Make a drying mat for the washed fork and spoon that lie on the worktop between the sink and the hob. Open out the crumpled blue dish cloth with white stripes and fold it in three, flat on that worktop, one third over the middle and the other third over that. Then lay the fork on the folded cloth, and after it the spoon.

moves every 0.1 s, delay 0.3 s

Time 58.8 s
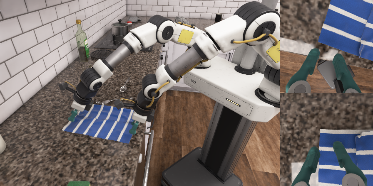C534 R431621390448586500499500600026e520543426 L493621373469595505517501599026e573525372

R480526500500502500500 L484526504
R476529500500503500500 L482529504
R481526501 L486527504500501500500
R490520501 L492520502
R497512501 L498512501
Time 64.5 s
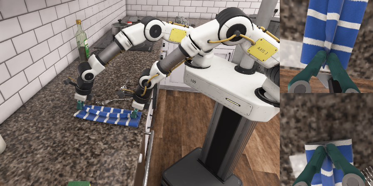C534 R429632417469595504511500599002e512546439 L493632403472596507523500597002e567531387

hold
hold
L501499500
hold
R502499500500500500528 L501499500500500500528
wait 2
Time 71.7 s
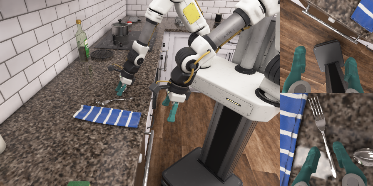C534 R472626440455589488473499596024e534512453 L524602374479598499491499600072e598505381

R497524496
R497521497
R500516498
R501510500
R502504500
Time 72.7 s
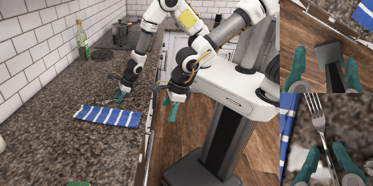C534 R470636439454588487473500596024e526519448 L524602373479598499491499600072e598505381

hold
R502502500500500500490
R502502500500500500490
R502502500500500499490
hold
R501502499500500500485
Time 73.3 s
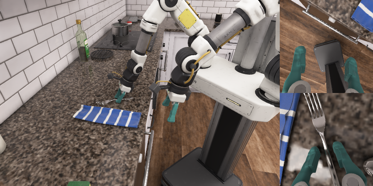C534 R470636439454588487473500596024e526519448 L524602373479598499491499600072e598505381

R501502499500500500500
hold
hold
hold
hold
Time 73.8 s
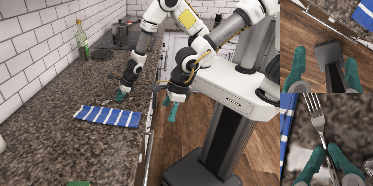C534 R470636439455588488473500596007e526519448 L524602373479598499491499600072e598505381

R501497499
R501492498
R501483496500501500500
R501475493500503500500
R498469483500506500500
R496469472500510500500
R494478459500515500500
R493489451500519500500
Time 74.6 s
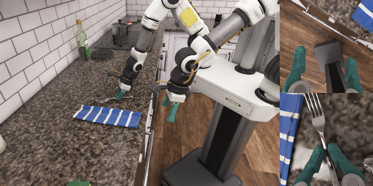C534 R470631438455588488475500597007e530516449 L524602373479598499491499600072e598505381

R492500446501520500500
R492505446501520501500
R494514453500517501500
R495521462500514501500e502533461
R497524477500509501500e496529474
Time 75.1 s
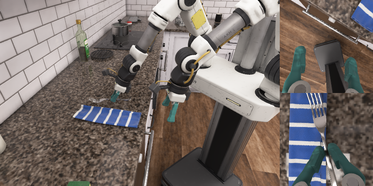C534 R467623419454589499499501600007e539516431 L524602373479598499491499600072e598505381

R499522487500505501500
R500517496
R501510499
R501505501
hold
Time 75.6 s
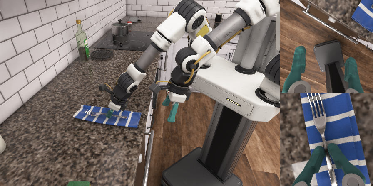C534 R465632403454589509519500598007e541529414 L524602373479598499491499600072e598505381

hold
hold
hold
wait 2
R500499501
hold
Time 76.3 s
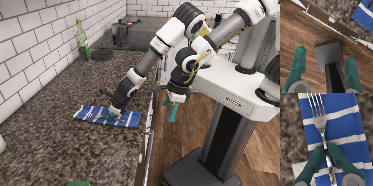C534 R465635403454588509519500598007e540531412 L524602373479598499491499600072e598505381

hold
hold
R501500500500500500513
hold
hold
R501499501
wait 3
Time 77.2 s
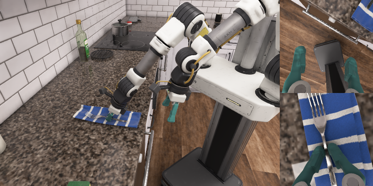C534 R464635403454588509519500598011e540532412 L524602373479598499491499600072e598505381

hold
R501493500
R501486502500499500500
R502477509500495500500
R504473520500489500500
R507475534500481500500
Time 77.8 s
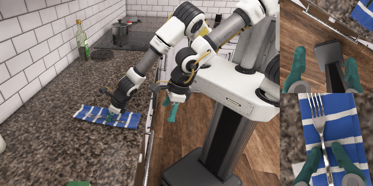C534 R464634403454588509519500598020e540531413 L524602373479598499491499600072e598505381

R509481544500475500500
R510486548500473500500
R509488546500473500500
R509491543500475500500
R508492539500477500500
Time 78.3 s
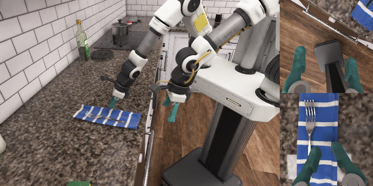C534 R467624416454588497493500600020e539518427 L524602373479598499491499600072e598505381

R508494537499478500500
R508495537499477500500
R508497539499477500500
R509498541499476500500e512520582
R509500545499474500500e519530584
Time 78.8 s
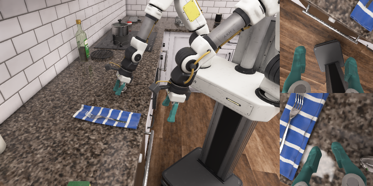C534 R471621435458589480456500590020e535511460 L524602373479598499491499600072e598505381

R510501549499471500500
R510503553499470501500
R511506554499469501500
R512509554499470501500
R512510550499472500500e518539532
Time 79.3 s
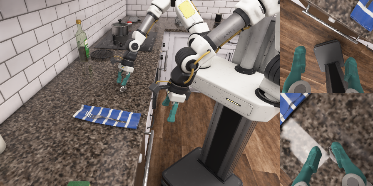C534 R475621456471589465423500564020e541520498 L524602373479598499491499600072e598505381

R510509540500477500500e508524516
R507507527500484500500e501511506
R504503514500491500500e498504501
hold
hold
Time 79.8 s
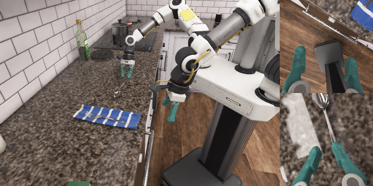C534 R479625479488588455403500525020e552539519 L524602374479598499491499600072e598505381

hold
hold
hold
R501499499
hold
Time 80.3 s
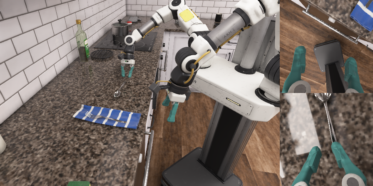C534 R480626481491588454402500520020e551540519 L524602373479598499491499600072e598505381

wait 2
R494500486500502500504e487494492
R487503473500503500500e477492486
R482509464500503500500e469497484
R483515465501503500500e470505487
R489520476
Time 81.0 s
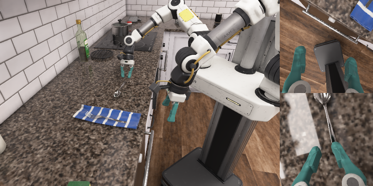C534 R478626478490588454402500521020e550539518 L524602374479598499491499600072e598505381

R496521490
R501517499
R502511501
R502505500500501500500
hold
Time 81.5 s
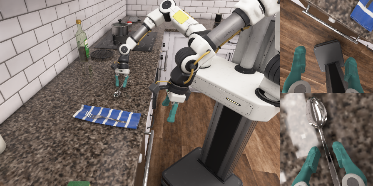C534 R472634467489589455403500524024e538541513 L524602373479598499491499600072e598505381

hold
R501501499500500500500
hold
R501501499500500500490
R501501499500500500490
R501501499500500500490
hold
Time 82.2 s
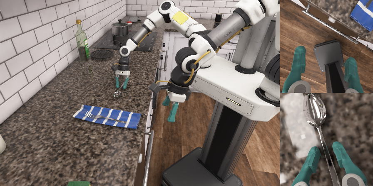C534 R473636467489588455403500525024e537543513 L524602373479598499491499600072e598505381

R501501500500500500485
hold
hold
hold
hold
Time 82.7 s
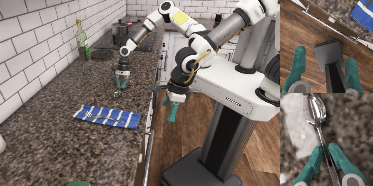C534 R473636467489588455403500525007e537543513 L524602373479598499491499600072e598505381

R502500499
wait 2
R502496499
R502492499
R501484496500502500500
R500477492500505500500
R498471482500513501500
R497471472500520501500
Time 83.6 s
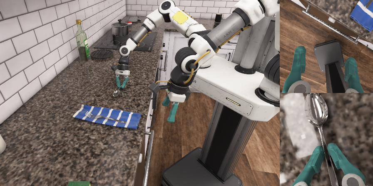C534 R473635467489589455403500525006e537542513 L524602373479598499491499600072e598505381

R496476465499525500500
R495482462499528500500
R496491463500529500500
R496497465500529500500
R497500466500529500500
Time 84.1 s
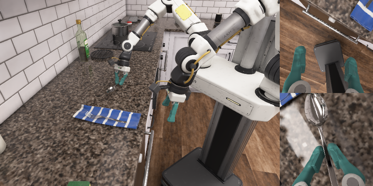C534 R471623456477589460414500551006e538529505 L524602373479598499491499600072e598505381

R496500466500529500500
R497500467501528500500
R497499469501527500500
R497499470501527501500
R496499469501528501500
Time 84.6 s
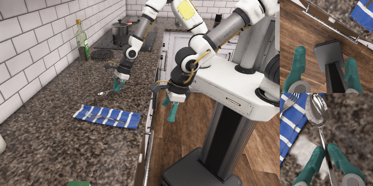C534 R468623440461589475447501585006e532515477 L524602373479598499491499600072e598505381

R496502468501528501500
R496504467501528500500
R497511468501527500500
R497517469501524501500
R499522475501518501500
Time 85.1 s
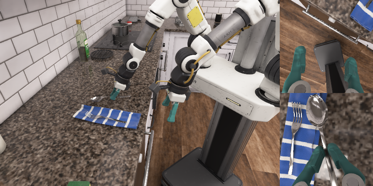C534 R466624425454589494489501599006e535514441 L524602373479598499491499600072e598505381

R500522484501512501500
R501518493
R501512498
R501505500500500500500
R501502501
